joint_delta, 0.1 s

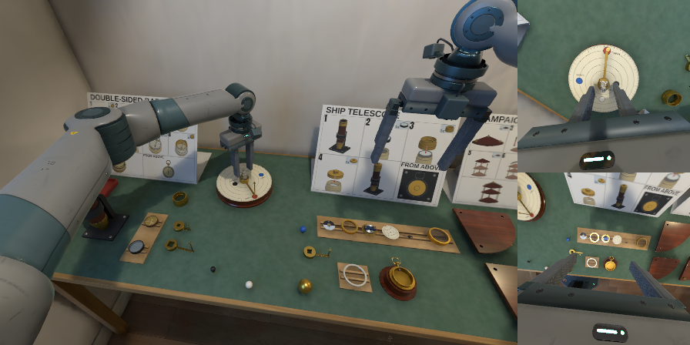R joints 102 43 -83 102 -78 102 -119, 590 -237 305, 0 0 -100, 0 -100 0, 128. L joints 83 24 -89 69 84 -86 -84, 741 174 83, 1 0 -100, -78 63 0, 44. Torso joints 681. Base. Head 10 42. Camera 140 14 633, 73 13 -67, 17 -99 0

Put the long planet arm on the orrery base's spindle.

L540518513532529455527505 B500500500 E499500
